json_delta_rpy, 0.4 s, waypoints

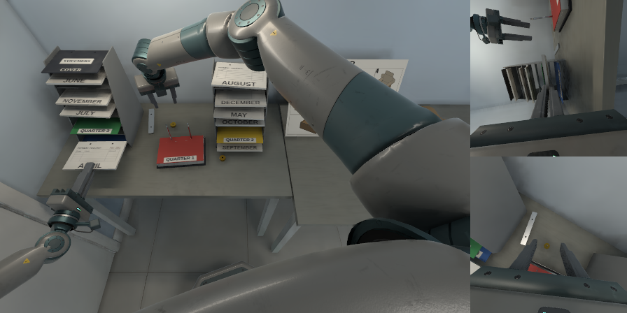R 817 35 142, 37 2 -93, 6 -100 1, 61. L 631 323 92, 95 -29 -8, -8 2 -100, 6. Base. Camera 123 -19 716, 53 -18 -83, -31 -95 0

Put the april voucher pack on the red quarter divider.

{"right": {"position": {"x": 0.5, "y": -0.5, "z": -0.2}, "rotation": {"roll": 0.1, "pitch": 0.0, "yaw": 0.0}}, "left": {"position": {"x": -40.4, "y": -151.1, "z": 28.8}, "rotation": {"roll": -1.1, "pitch": -3.7, "yaw": 3.3}, "grip": 0.00}, "base": {"forward": 0.0, "left": -0.1, "turn_left": 0.0}}
